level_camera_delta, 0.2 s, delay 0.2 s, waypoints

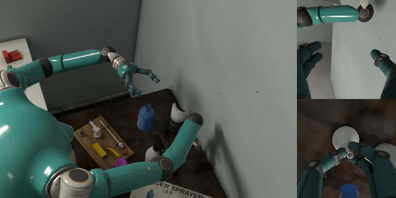R 323 1546 803, -8 100 -4, -70 -9 -71, 0, tips 0 -9 145, 12 11 147, -12 5 146. L 135 1237 921, 72 -3 -70, 69 9 71, 92, tips 0 55 146, 12 -54 147, -12 -54 147. Base. Camera 2300, 9 82 57, 99 -11 0

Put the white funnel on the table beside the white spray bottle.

R500499500500500499527t500486501i500511500m500517501 L500500500500500501501t500500500i500500500m500500500 B500500500
